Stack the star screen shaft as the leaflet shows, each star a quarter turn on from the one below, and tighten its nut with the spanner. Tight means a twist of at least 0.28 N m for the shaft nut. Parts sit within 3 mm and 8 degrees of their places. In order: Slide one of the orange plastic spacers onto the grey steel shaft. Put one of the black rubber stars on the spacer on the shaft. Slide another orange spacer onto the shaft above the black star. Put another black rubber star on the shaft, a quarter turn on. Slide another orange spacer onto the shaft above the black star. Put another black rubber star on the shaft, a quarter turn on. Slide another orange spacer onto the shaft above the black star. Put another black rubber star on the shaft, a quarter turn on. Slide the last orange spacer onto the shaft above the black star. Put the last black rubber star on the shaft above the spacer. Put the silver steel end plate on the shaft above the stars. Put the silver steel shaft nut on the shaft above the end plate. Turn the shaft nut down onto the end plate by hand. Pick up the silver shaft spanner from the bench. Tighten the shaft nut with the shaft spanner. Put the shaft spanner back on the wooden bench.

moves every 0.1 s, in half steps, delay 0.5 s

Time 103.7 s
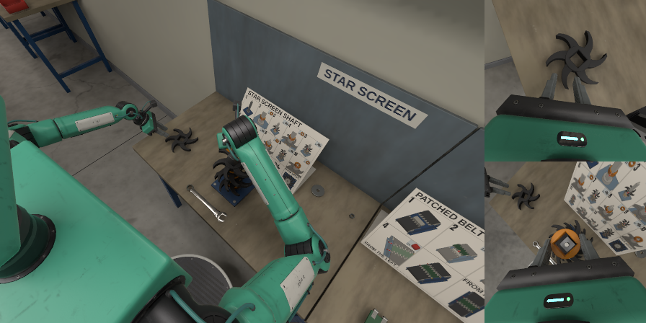C556 R494667380490586550598500520056e543667286 L410727442553583516530499405033e320652368

hold
R503500495 L503496495
R504500494
R503498495
L501498497
hold
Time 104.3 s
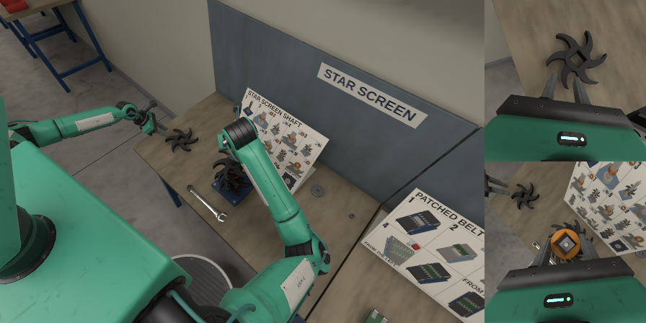C556 R494667380490586550598500519056e543667285 L410727442553583516530499405033e320652368

hold
hold
L501496497
hold
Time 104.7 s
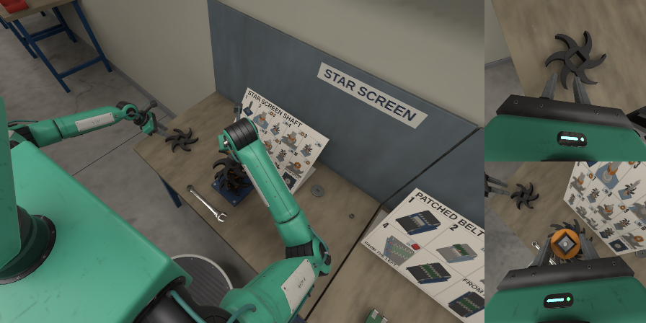C556 R494668379490586550598500519056e544667284 L410727442553583516530499405033e320652368

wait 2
R498512494
R496528493
R496540495
R499542496
R501536496
R501524496
